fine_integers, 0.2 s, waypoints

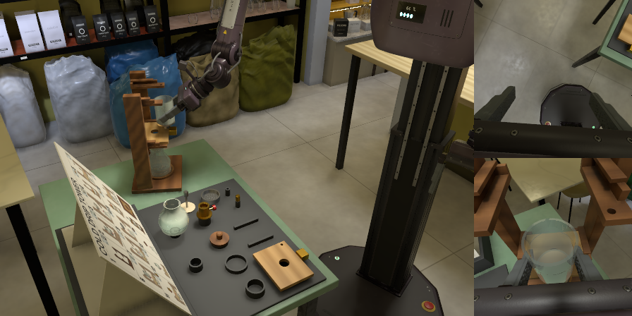R 362 -649 229, 57 -58 -58, -71 -70 0, 57. L 254 198 255, 34 -1 -94, 0 -100 1, 110. Base. Camera 1144 289 866, -64 -53 -56, -63 77 0
36181,-64889,22934,23206,-9641,11988,5686,25447,19786,25524,30873,-40,5436,11000,0,0,0

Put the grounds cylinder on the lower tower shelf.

37114,-65860,22700,23210,-9637,11998,5113,25435,19811,25520,30863,-37,5447,11000,-8,7,-1
